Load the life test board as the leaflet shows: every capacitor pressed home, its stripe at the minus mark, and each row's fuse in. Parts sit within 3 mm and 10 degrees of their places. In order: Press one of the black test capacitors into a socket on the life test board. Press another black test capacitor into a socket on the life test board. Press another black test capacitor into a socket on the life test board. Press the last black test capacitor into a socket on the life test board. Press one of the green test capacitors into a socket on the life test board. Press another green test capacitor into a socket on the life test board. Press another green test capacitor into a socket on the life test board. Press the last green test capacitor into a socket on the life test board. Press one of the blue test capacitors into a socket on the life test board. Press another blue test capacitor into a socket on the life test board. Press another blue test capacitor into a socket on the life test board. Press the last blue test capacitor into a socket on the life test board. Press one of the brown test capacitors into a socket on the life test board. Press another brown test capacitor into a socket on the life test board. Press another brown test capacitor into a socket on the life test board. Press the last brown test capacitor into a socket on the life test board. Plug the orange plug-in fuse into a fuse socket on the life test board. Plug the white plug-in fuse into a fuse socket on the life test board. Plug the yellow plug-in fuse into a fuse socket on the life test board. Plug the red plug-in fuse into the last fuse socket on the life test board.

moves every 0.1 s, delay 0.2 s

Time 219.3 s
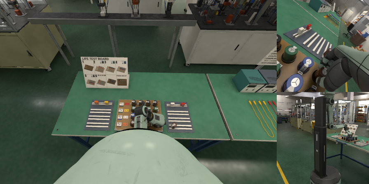C555 R534726334499600500600501496025t520533648i531576649m508579649r486551567e499664245 E500555

hold
R501501499t502520495i499491498m500491497
Rt500505499i500498499m500498499
Rt500499500i500501500m500501500
hold
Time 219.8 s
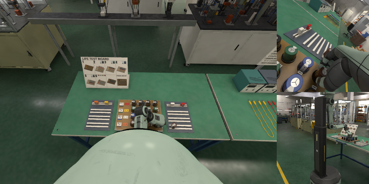C555 R534727334499600500600501496030t520531649i531578650m508580649r486551567e499664245 E500555

R500501499i499501500m500501500
Rt500500499i500501500m500501500
Rt500497500i500504500m500504500
Rt499493500i500509500m500507500r500498505
Rt499493500i499509500r500499506
Rt500497500i500505500r500499506
Ri500501500r500499507
Rr500499506
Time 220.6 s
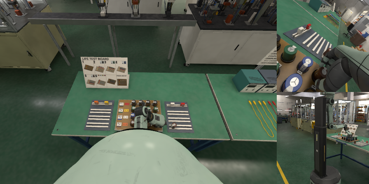C555 R534727334499600500600501496044t519524648i531587650m508587649r486550572e499664245 E500555

Rr500499505
hold
hold
R500496500t500499500i500501500
R500491501
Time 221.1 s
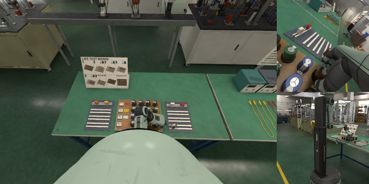C555 R534727334499600500600501496044t520525648i531587650m508587649r486548579e499664245 E500555

R500484501
R502479500500501500500
R511477499500504500500
R523478498500508500500
R534486498499512500500
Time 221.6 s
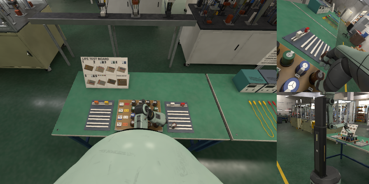C555 R536717334499600501600501493045t520524648i531588650m508587649r486548579e499664246 E500555

R542495497499515500500
R542500497500514500500
R538501497500513499500
R532504497500512499500
R527507498500509499500
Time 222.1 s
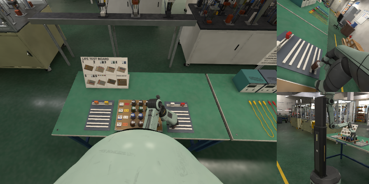C555 R557714332498600501595502469045t520524648i531588650m508588649r486548579e502663255 E500555

R520509499500506499500
R514511499500505499500
R508509500
R504506499500502499500
R502503499
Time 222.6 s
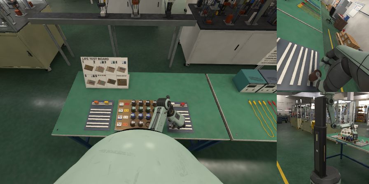C555 R568719332499600501590501457045t520524648i531588650m508588649r486548579e506662260 E500555

R501501500500500500500
hold
hold
R500503499
R500507499
R500510499
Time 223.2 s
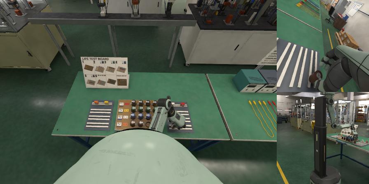C555 R568720332499600501590501457045t520524648i531588650m508588649r486548579e506662261 E500555

R500511500
R500511500
R500510500
R500509500
R500507500
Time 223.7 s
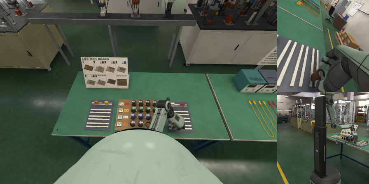C555 R568726331499600500590501457045t520524648i531588650m508588649r486548579e506662261 E500555

R500505500
R500503500
hold
hold
Rt500501500i500499500
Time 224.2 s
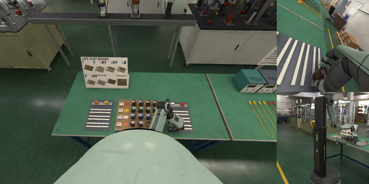C555 R568729331499600501590501457045t520524648i531588650m508588649r486548579e506662261 E500555

Rt500504500i500496500m501496500
hold
Rt500504500i500496500
Rt500503500i500496500m500496500
Rt500503500i500496500
Rt500503500i500496500m500496500
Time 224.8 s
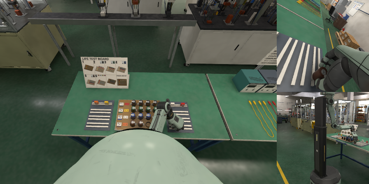C555 R568729331499600501590501457035t520529648i531583650m509583649r486548579e506662261 E500555

Rt500503500i500496500m500496500
Rt500503500i500496500
Rt499500500i499500500m500501500
Rt500511498i499496499m499496499r500500498
Rt502523494i498490497m499491497r500500496
Rt503530491i498486496m499487495
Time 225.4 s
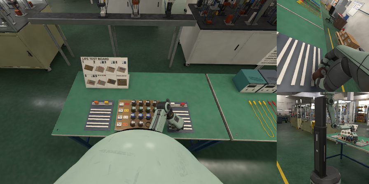C555 R568729331499600501590501457030t519531649i531579650m508579649r486548579e506662261 E500555

Rt503527491r500500496
Rt503528490i498483495m500485494r500500497
Rr500500497
Rr500501497
Ri498484495r500501497
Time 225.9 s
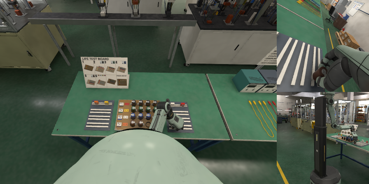C555 R568729331499600501590501457026t520534648i531579650m508578649r487548573e506662261 E500555

R500496500
R501491500r500501497
R500484499
R499478499
R497471500500498500500t503528491r500502499
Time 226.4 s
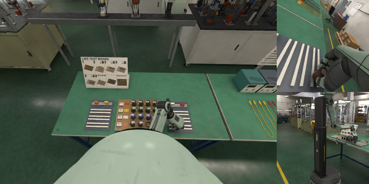C555 R568725331499600501590501457026t520534648i531578650m508578649r486550569e506662260 E500555

R494467501499495500500
R488471501499490500500
R483480501500485500500
R482490501500483500500
R484496501500483500500
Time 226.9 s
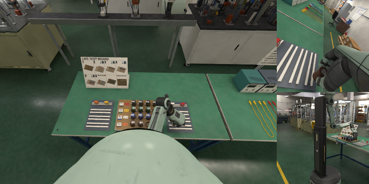C555 R562709332500600500597500474026t520534648i531578650m508578649r486552568e503663256 E500555

R487499501500483501500
R488499501500482501500
R488500501500482500500
R488500500500483500500
R489500500501483500500
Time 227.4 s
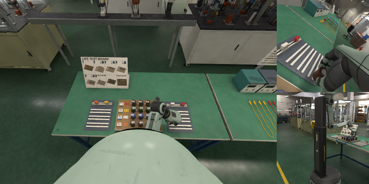C555 R555709332499600499600501508026t520534648i531578650m508578649r486552568e500664245 E500555

R491500500501483500500
R491500500500483500500
R491499500500483500500
R492500501501483501500
R493500501501483501500
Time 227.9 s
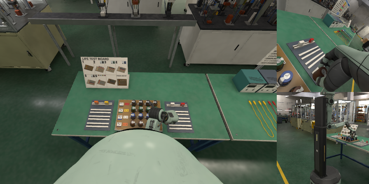C555 R549708333500600499592501540026t520534648i531578650m508578649r486552568e497664236 E500555

R493500500500483500500
R492500500500483500500
R492500500501483500500
R493499500501483500500
R493499500500483500500
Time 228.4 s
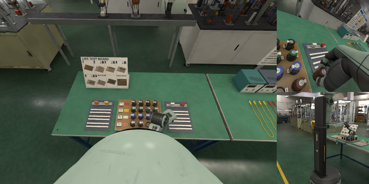C555 R545709333500600499575501566026t520534648i531578650m508578649r486552568e494663230 E500555

R494500501500483500500
R494500501500483501500
R494500500500483501500
R494500500500483500500
R493500500500483500500
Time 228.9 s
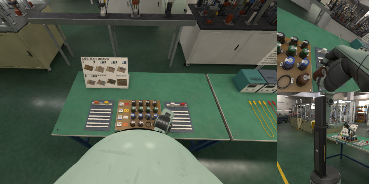C555 R542708333500600499550501587026t520534648i531578650m508578649r486552568e492663229 E500555

R493500500500483500500
R493500500500482501500
R492500501500482501500
R492500501500483500500
R492500501500483500500t504528490
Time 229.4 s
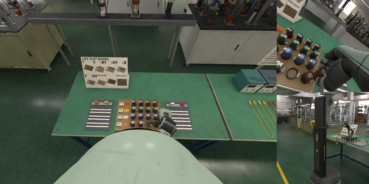C555 R537709334500600499517501598026t520534648i531578650m508578649r486552568e492663231 E500555

R491500500500483501500
R491500500500483501500
R490500501500483500500
R490499501500483500500
R489499501500483501500
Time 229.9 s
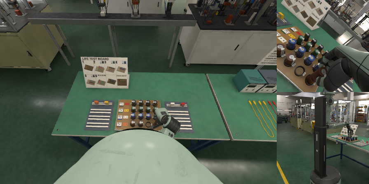C555 R532709334501600499484501599026t520534648i531578650m508578649r486552568e493663235 E500555

R489500501500483501500
R488500501500483501500
R487500501500483500500
R486502501499483500500
R484505500499484501500
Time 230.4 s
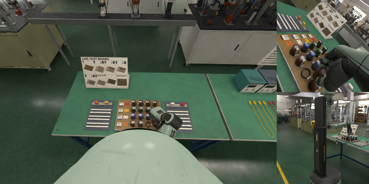C555 R525709334501600500449501586026t520534648i531578650m508578649r486552568e497664239 E500555

R484508501500486501500
R488514501500490500500
R492519500500493500500
R496520500
R499517500
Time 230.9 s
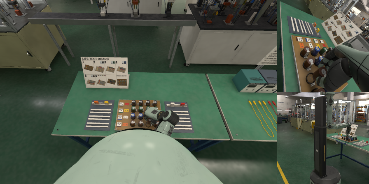C555 R518715334501600499433501574026t520534648i531578650m508578649r486552568e499664242 E500555

R500512500
R499508500
hold
hold
hold
